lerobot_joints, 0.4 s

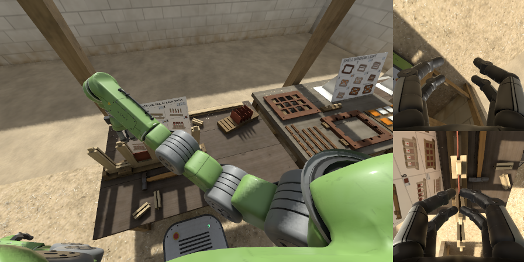R joints -40 44 44 25 120 149 -21, 525 179 1027, -1 0 -100, -100 -1 1, 5, tips 19 -11 146, 18 10 145, -18 9 145, -18 -9 145. L joints 72 21 7 69 145 108 -61, 243 692 755, 5 14 -99, 70 70 13, 50, tips 18 33 147, 18 -33 146, -18 -33 146, -18 33 147. Torso joints 701. Base. Head -14 53. Camera 105 -14 1540, 59 -15 -80, -24 -97 0
{"right_j1.pos": -39.9, "right_j2.pos": 43.9, "right_j3.pos": 43.6, "right_j4.pos": 25.4, "right_j5.pos": 119.7, "right_j6.pos": 149.1, "right_j7.pos": -21.3, "right_grip.pos": 4, "right_thumb_x.pos": 18.5, "right_thumb_y.pos": -11.0, "right_thumb_z.pos": 145.8, "right_index_x.pos": 18.4, "right_index_y.pos": 9.6, "right_index_z.pos": 145.2, "right_middle_x.pos": -18.4, "right_middle_y.pos": 9.3, "right_middle_z.pos": 145.2, "right_ring_x.pos": -18.4, "right_ring_y.pos": -8.9, "right_ring_z.pos": 145.3, "left_j1.pos": 71.9, "left_j2.pos": 21.3, "left_j3.pos": 7.4, "left_j4.pos": 69.1, "left_j5.pos": 145.5, "left_j6.pos": 108.2, "left_j7.pos": -61.2, "left_grip.pos": 40, "left_thumb_x.pos": 18.4, "left_thumb_y.pos": 33.0, "left_thumb_z.pos": 146.6, "left_index_x.pos": 18.4, "left_index_y.pos": -33.0, "left_index_z.pos": 146.3, "left_middle_x.pos": -18.4, "left_middle_y.pos": -32.9, "left_middle_z.pos": 146.4, "left_ring_x.pos": -18.4, "left_ring_y.pos": 33.1, "left_ring_z.pos": 146.5, "t1.pos": 700.7, "forward.pos": 0.0, "left.pos": 0.0, "turn_left.pos": 0.0, "pan.pos": -14.1, "tilt.pos": 52.6}

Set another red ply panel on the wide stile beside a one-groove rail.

{"right_j1.pos": -29.7, "right_j2.pos": 44.8, "right_j3.pos": 44.9, "right_j4.pos": 23.3, "right_j5.pos": 117.3, "right_j6.pos": 151.1, "right_j7.pos": -22.3, "right_grip.pos": 9, "right_thumb_x.pos": 18.5, "right_thumb_y.pos": -13.9, "right_thumb_z.pos": 147.1, "right_index_x.pos": 18.4, "right_index_y.pos": 13.9, "right_index_z.pos": 147.2, "right_middle_x.pos": -18.4, "right_middle_y.pos": 14.2, "right_middle_z.pos": 146.7, "right_ring_x.pos": -18.4, "right_ring_y.pos": -13.6, "right_ring_z.pos": 146.9, "left_j1.pos": 71.9, "left_j2.pos": 21.3, "left_j3.pos": 7.4, "left_j4.pos": 69.1, "left_j5.pos": 145.5, "left_j6.pos": 108.2, "left_j7.pos": -61.3, "left_grip.pos": 40, "left_thumb_x.pos": 18.4, "left_thumb_y.pos": 32.9, "left_thumb_z.pos": 146.6, "left_index_x.pos": 18.4, "left_index_y.pos": -33.1, "left_index_z.pos": 146.2, "left_middle_x.pos": -18.4, "left_middle_y.pos": -33.1, "left_middle_z.pos": 146.3, "left_ring_x.pos": -18.4, "left_ring_y.pos": 33.5, "left_ring_z.pos": 146.5, "t1.pos": 700.7, "forward.pos": 0.0, "left.pos": 0.0, "turn_left.pos": 0.0, "pan.pos": -14.1, "tilt.pos": 52.6}
